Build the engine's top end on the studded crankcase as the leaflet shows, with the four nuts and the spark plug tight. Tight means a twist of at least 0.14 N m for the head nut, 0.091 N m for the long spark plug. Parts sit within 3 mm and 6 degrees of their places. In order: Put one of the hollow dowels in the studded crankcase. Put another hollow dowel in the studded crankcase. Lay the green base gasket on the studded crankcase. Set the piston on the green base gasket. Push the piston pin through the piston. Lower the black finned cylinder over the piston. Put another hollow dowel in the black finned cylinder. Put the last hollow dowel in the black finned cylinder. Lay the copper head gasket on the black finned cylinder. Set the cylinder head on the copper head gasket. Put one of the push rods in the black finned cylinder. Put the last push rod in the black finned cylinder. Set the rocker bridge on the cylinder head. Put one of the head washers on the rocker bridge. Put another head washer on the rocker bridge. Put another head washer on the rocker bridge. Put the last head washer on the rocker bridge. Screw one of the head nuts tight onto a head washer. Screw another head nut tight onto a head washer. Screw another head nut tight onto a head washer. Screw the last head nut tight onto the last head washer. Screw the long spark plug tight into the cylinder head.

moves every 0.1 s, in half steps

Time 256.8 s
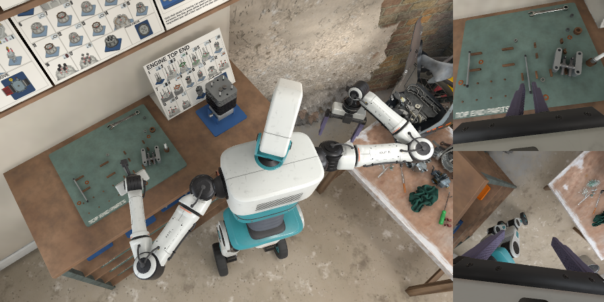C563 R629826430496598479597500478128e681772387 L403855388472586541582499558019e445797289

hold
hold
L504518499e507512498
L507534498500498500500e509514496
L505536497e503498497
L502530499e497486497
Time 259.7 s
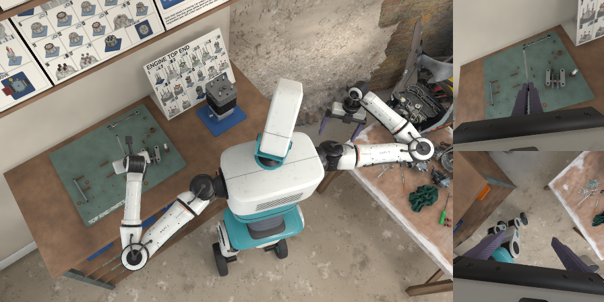C563 R629826430496598479597500478128e681772387 L405819399463581546589517542005e433790298

L507404555498526526500
L508410558498528526500
L510416560498528526500
L512420561497526528500
L515426562495524528500
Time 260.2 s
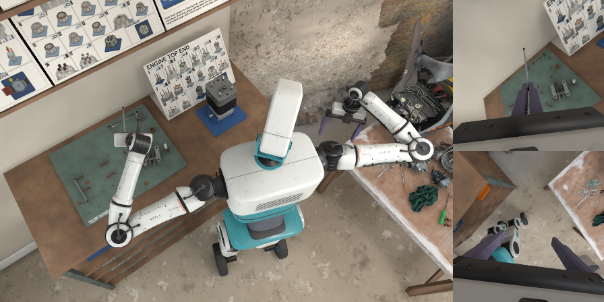C563 R629826430496598479597500478128e681773387 L408795415457572554590540518005e419783316

L519430565495524528500
L520436567497524530500
L523440566497524530500
L525444564495524528500
L528446563495524528500e490474572
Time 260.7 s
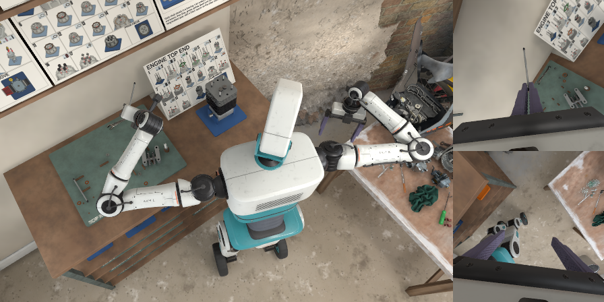C563 R629826430496598479597500478128e681773387 L414777433452563561578563496005e411776340

L528450563495522528500
L532450562495522530500
L536456563493522529500
L540460562493522529500
L543462560491522529500
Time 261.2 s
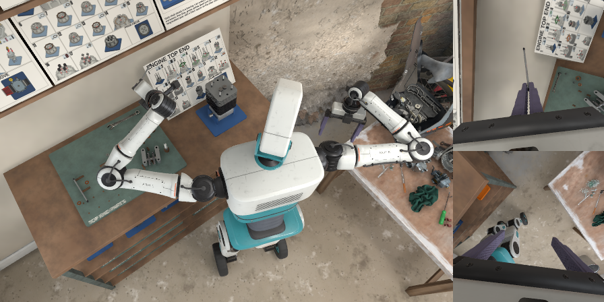C563 R629826430496598479597500478128e681773387 L424765450450554567555580476005e412769361

L545466561490522531500
L546470561491522529500
L549474558491520529500
L553478552489520528500e524468551
L556482549487520528500
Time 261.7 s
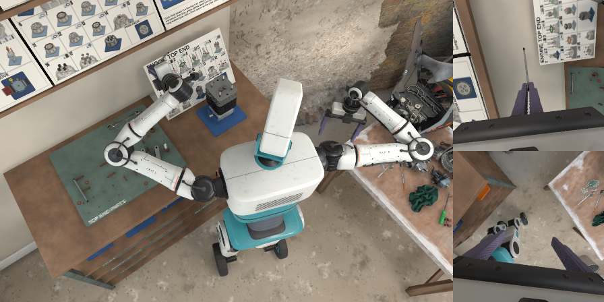C563 R629826430496598479597500478128e681772387 L437757466449548572525588460005e418761378

L556484547484520529500
L557490543484520529500
L558492539485520527500
L557494537485518527500
L555498535485518527500
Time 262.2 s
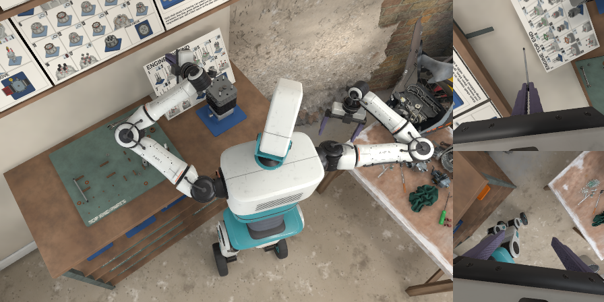C563 R629826430496598479597500478128e681772387 L453754477450545574493583445005e427753391

L554502530483518527500
L553506526481518526500
L554510524481518526500e537464518
L554512522481518526500e538460514
L551514519479516526500
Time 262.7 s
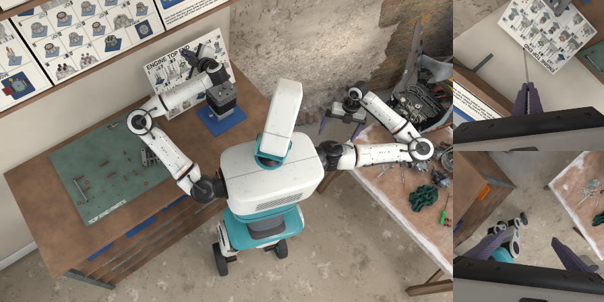C563 R629826430496598479597500478128e681772387 L468756484451545574464567435005e438745398

L551518517479516526500
L548520516481518526500
L546522514481518526500
L543524511479516526500
L541524508477516525500
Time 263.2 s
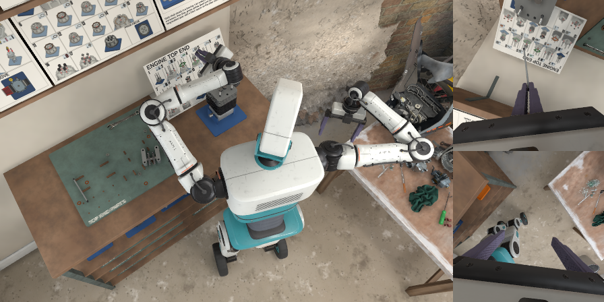C563 R629826430496598479597500478128e681772387 L481762488450547573439541432005e448742405

L539528508477516525500
L537530507479516526500
L537530507480516524500e536486511
L536530505480516524500e538478503
L530524503483514520500e532484504
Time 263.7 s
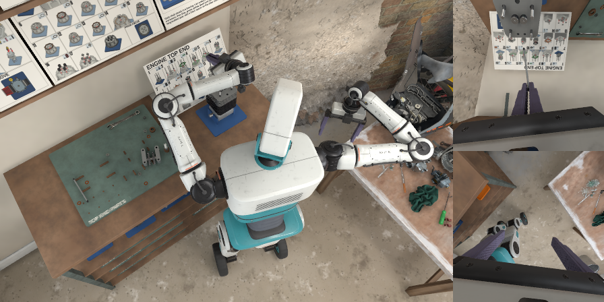C563 R629826430496598479597500478128e681773387 L492770490449550571423511437005e458738409

L520518503486510515500
L512514503491506510500
L508514502497504505500
L506514501
L502516500
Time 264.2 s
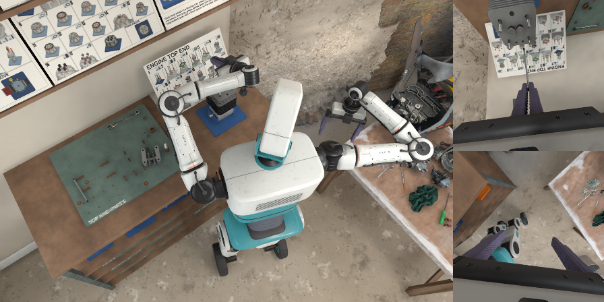C563 R629826430496598479597500478128e681773387 L495774491449550570419500441005e461738410

L500516500
L500516500498500501500
L500510500
L500504500500500500500
hold
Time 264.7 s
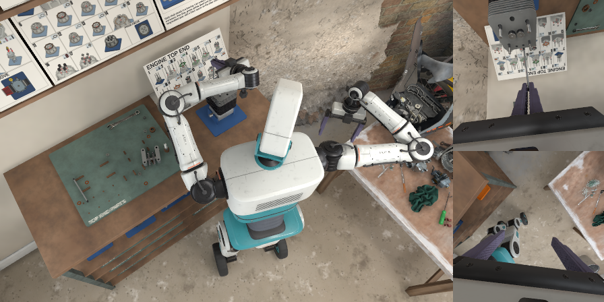C563 R629826430495598479597500478128e681773387 L495777491449550570419499441005e461739411

hold
hold
L498504500
L498508501500498500500
L498510501
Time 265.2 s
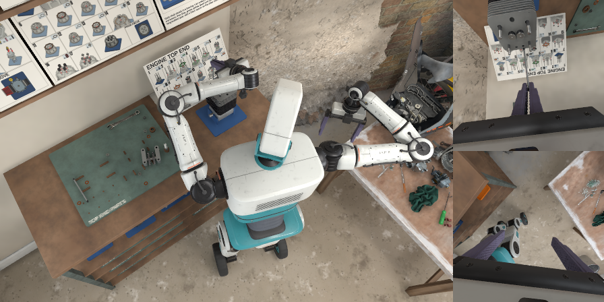C563 R629826430496598479597500478128e681773387 L495779491448550569420499441005e461740411

L502508500
L502506500
L500506500
L500506500
L500506500
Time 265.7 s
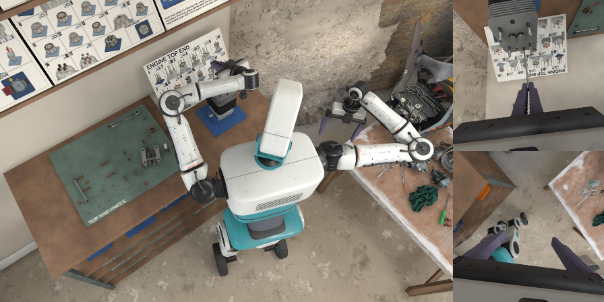C563 R629826430496598479597500478128e681773387 L495780491448550569420499440005e461740412

L500506500
L500508500
L500508500
L500506500
L500504500
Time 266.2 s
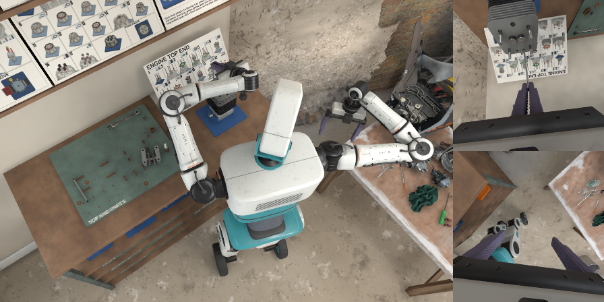C563 R629826430496598479597500478128e681773387 L495782491448550569420499441005e461741412

hold
hold
hold
L500518500
L501536502
L501544502
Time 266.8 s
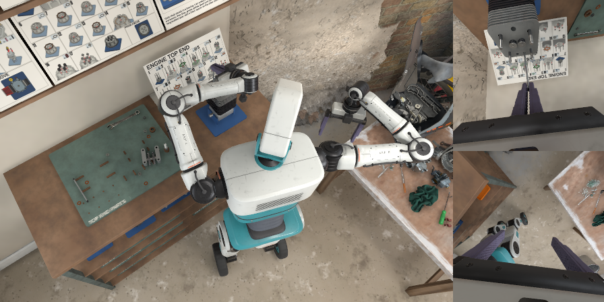C563 R629826430496598479597500478128e681773387 L495786491448550569420499440005e461743413

L502544499
L500544498
L498542500
L500540500
L500536498
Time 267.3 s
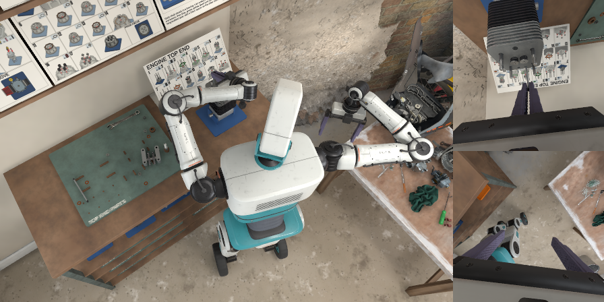C563 R629826430496598479597500478128e681773387 L495798491448550569420499440005e461747416

L500522498
hold
hold
hold
L500502500
L500506502
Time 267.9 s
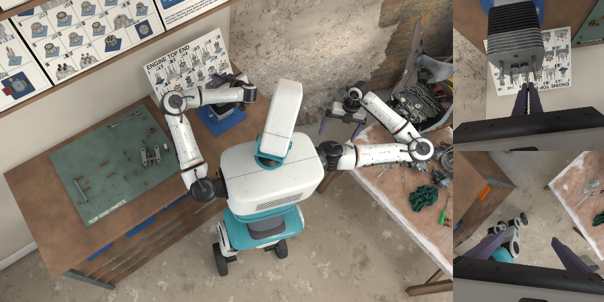C563 R629826430496598479597500478128e681773387 L495801491448550569420499440005e461749417

L500510502
L500510500
L500512500
L500512500
L502510500
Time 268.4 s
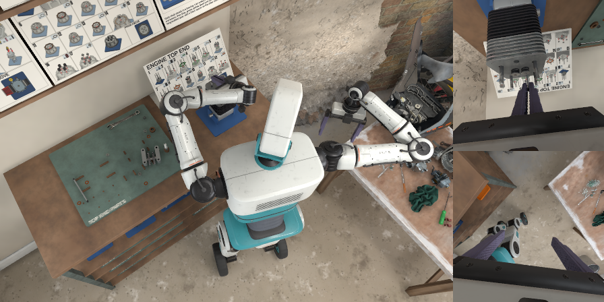C563 R629826430496598479597500478128e681773387 L495804491448550569420499440005e461750418

L500510498
L500510500
L500510500
L500510500
L500510500
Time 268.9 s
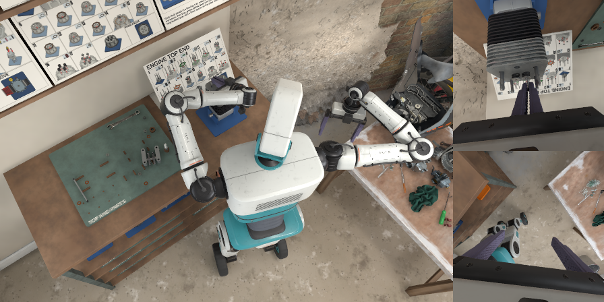C563 R629826430496598479597500478128e681773387 L495807491448550569420499440005e462751418

L500510500
L500510500
L500510500
L498510500
L498508500
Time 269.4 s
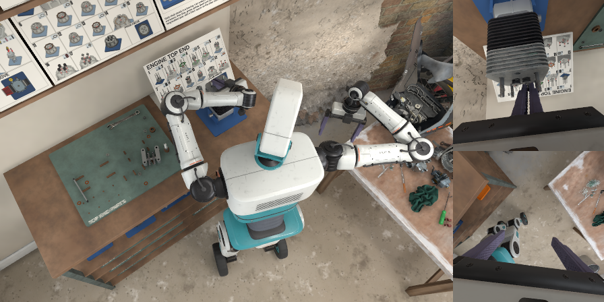C563 R629826430495598479597500478128e681773387 L495809491448550569420499441005e462753419

hold
hold
L500502500498500500514
L500500500498500500505
hold
L500496500
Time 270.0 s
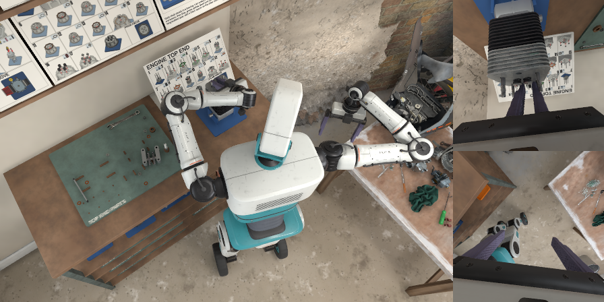C563 R629826431495598479597500478128e681773387 L495809491448551569419499441011e462753419

L497478497
L499460498
L500456500
L500460502
L500476502
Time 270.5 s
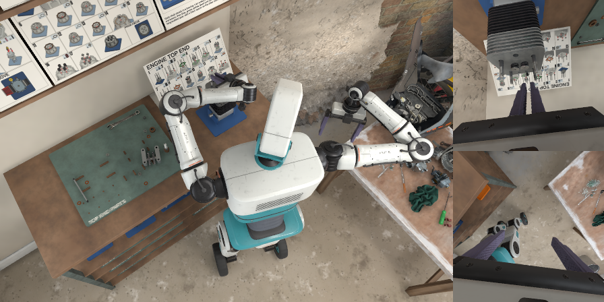C563 R629826430495598479597500478128e681773387 L495800491448551569420499441010e461748417

L500492500
hold
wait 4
L500502502
hold
hold
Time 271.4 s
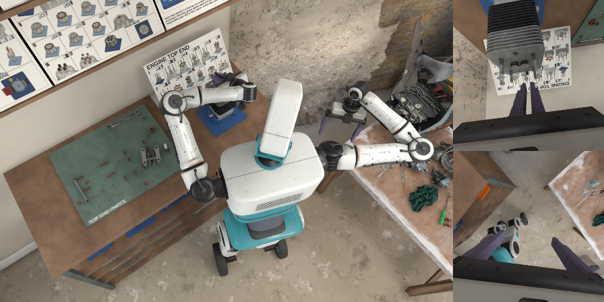C563 R629826430496598479597500478128e681773387 L495800491448551569420499441010e461748416

hold
L495476497502500499500
L487458495505498495500
L473468491511492488500
L461490490519488480500
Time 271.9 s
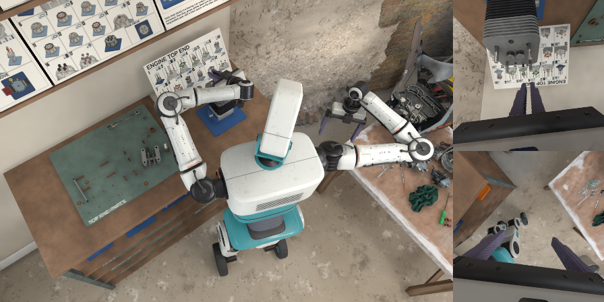C563 R629826430495598479597500478128e681773387 L491794490449549570422508438010e458746414

L449500489524484477500
L443504488525484475500
L442504485525484475500
L442504483522484477500
L440504483522484477500
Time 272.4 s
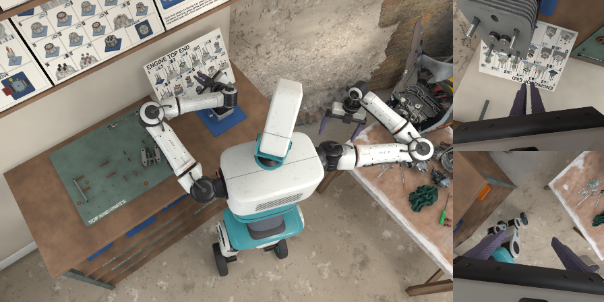C563 R629826430495598479597500478128e681773387 L475794486449545573437539433010e443751407

L436504482524484477500
L431506479524484477500
L430506476525484475505
L424510473523484475500
L421516470523484475500
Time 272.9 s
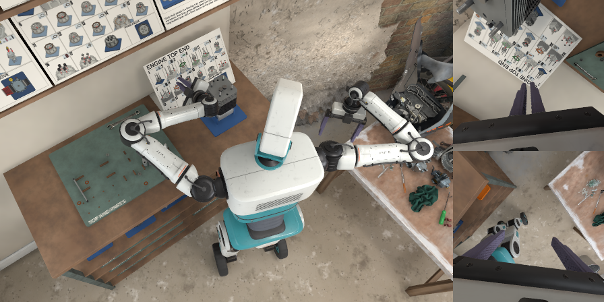C563 R629826430495598479597500478128e681773387 L456796480448540576460566437013e427759394

L421516468524484477500
L422516466524484477497
L422514464523484475500
L421514460521484474500
L419518455521484474500
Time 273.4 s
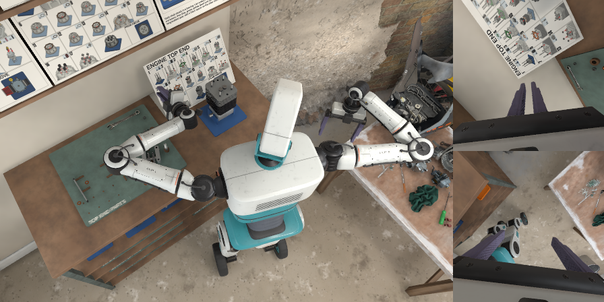C563 R629826430495598479597500478128e681773387 L434800470446536576487585450015e414770372

L414522447521484474500
L412524441521484474500
L413522437521484474500
L417524436519484472500
L423526435519484472500
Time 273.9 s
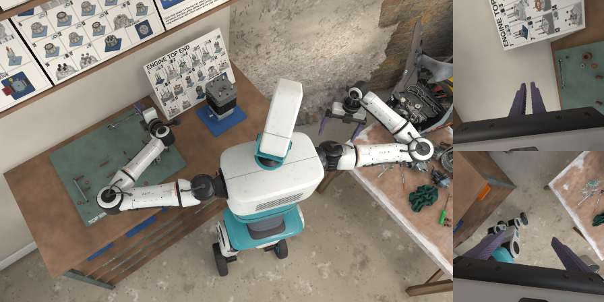C563 R629826430495598479597500478128e681773387 L410807453444536574517593467012e411781340

L426526434517484473500
L427526430516484471500e538530398
L430526427516482471500e541530401
L434528426516482471500e546526415
L435530424514482470500e550522418
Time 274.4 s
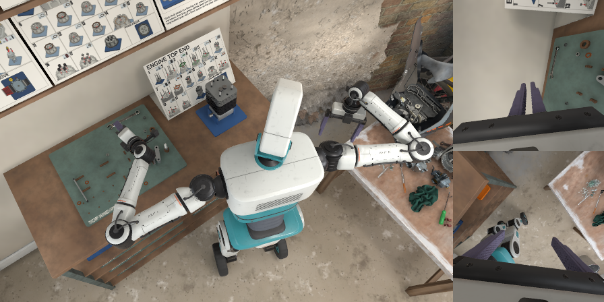C563 R629826430495598479597500478128e681772387 L391814434443541571546588486012e421788313

L435528424514482470500e551520428
L440528425514482470500e550518440
L446528427514482470500
L454530429512482470500
L458530430510480469500
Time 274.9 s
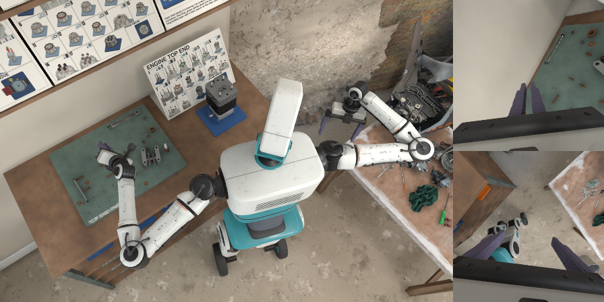C563 R629826430495598479597500478128e681772387 L376822414444549567569572506012e434791297

L458526430512480470500
L460528428511480472500
L462528431511482472500e529492474
L465530433512482470500e523494481
L471530437510480469500e521496483
